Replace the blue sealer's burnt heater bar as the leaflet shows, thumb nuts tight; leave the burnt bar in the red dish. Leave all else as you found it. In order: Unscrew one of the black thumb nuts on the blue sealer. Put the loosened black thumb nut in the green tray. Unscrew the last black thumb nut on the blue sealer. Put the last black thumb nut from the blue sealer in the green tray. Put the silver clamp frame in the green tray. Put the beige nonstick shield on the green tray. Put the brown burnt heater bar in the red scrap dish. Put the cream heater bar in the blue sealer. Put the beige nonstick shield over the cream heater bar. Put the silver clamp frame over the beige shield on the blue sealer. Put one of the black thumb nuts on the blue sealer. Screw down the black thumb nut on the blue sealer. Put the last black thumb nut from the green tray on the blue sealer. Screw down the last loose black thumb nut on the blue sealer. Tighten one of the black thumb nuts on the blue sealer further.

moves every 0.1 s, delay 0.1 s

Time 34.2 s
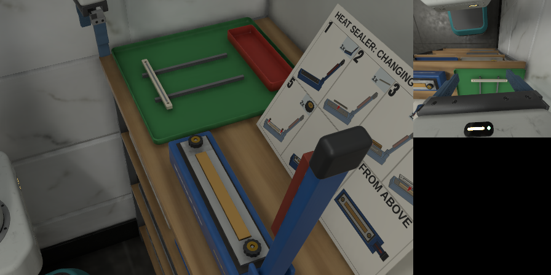C545 R442630453502600499457502590110e381551388

hold
B504500500
B514500500
B527500500
B536500500
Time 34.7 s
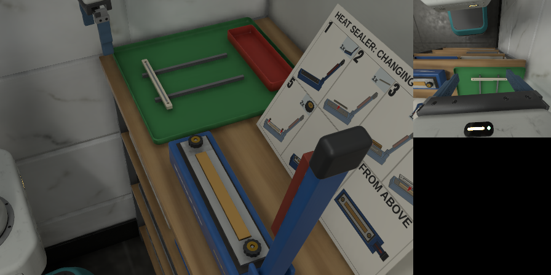C545 R445630454502600499457502590110e383551389

B538500500
B534500500
B526500500
hold
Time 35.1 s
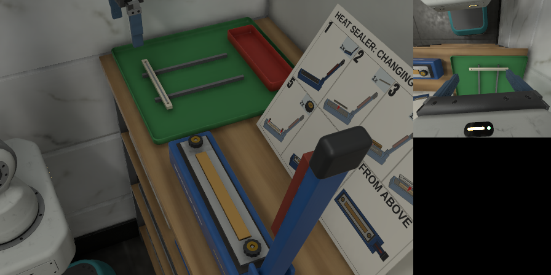C545 R458630461502600499457502590110e396551396

hold
hold
hold
hold
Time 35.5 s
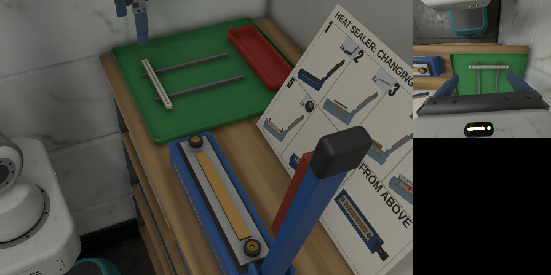C545 R460630462502600499457502590110e399551397

hold
R501500498500504500460
R504501495500510500460
R507502489500518500460
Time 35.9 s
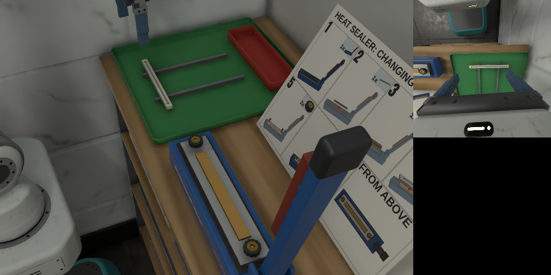C545 R460630461502600499460502592109e399551397

R510503484500527500460
R513505479500537500460
R516506475500544500460
R518505472500547500460
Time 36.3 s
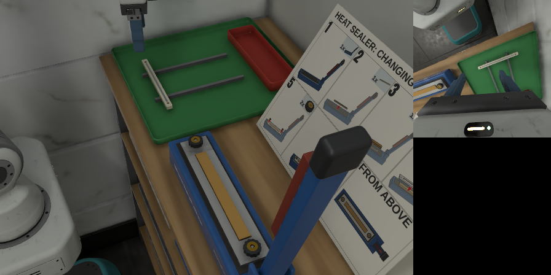C545 R463632454501600498503502600073e398551396

R518505472500548500468
R517506473499549500500
R517506473499549500500
R518506473499549499500
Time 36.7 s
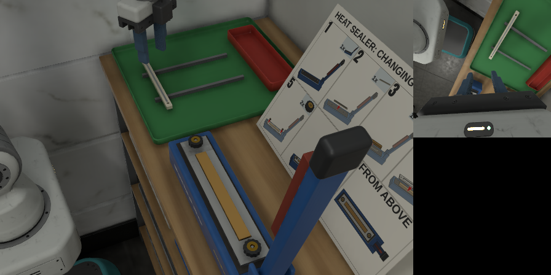C545 R469634444499600498566502575038e397551395

R518506473500549499500
R518506473500549500500
R518506473500549500500
R518506473499548500500
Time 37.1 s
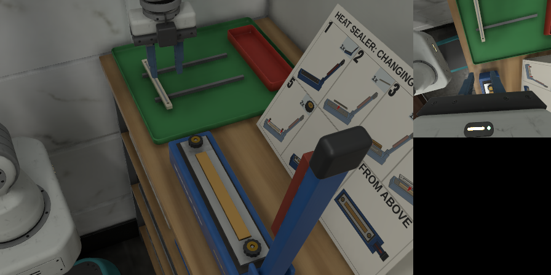C545 R476637434498600499599502515037e398551396

R517506472499548500500
R518506472499549500500
R518506472499549499500
R518508473499548499500
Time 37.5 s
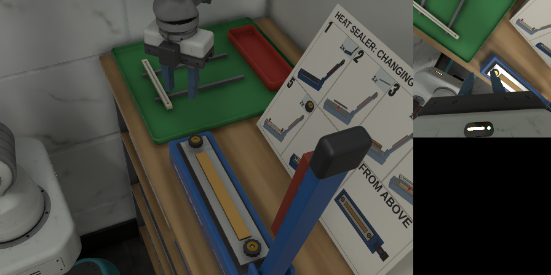C545 R484639424497600500585502448037e401551397

R517512475500546499500
R513520480500535500500
R508526487500523500500
R504522494499511500500
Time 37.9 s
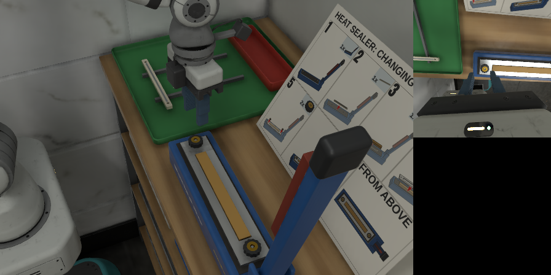C545 R492646415498600502543502410037e407552397

R501514498
R500507500
hold
hold
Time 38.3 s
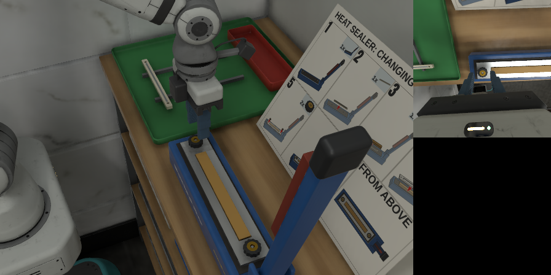C545 R493652414498600501538502407037e410552398

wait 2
R498504499500500500503
R496509498
R496514498500500500495
R497516498
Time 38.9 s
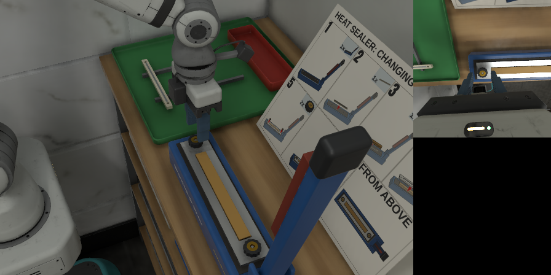C545 R492653414498600501538501407040e410552398

R498515499
R499511500500500500505
R499506500
hold
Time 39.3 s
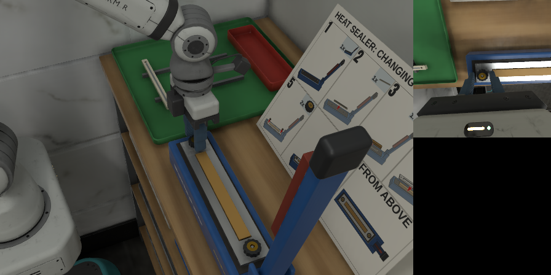C545 R491659413498600501538501407034e413552398

hold
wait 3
R500500500500500500466
hold
hold
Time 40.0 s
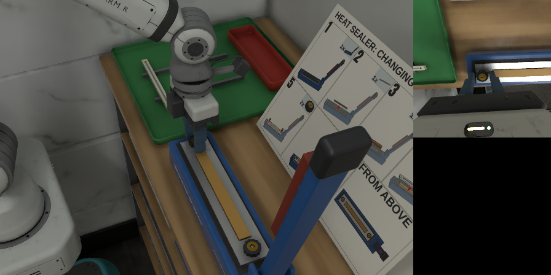C545 R491660413498600501538501407034e413552398

hold
hold
hold
R500500501501488500500
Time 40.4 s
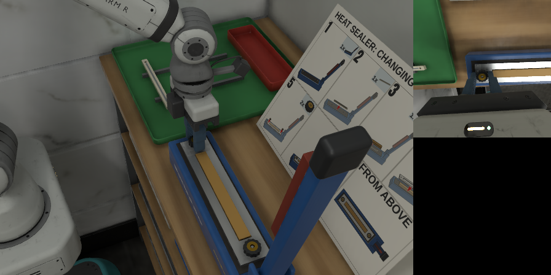C545 R491660413498600501538501407027e413552398

R500500501501466500500
R500500500501448500500
R500500501501442500500
R500500501500441500500
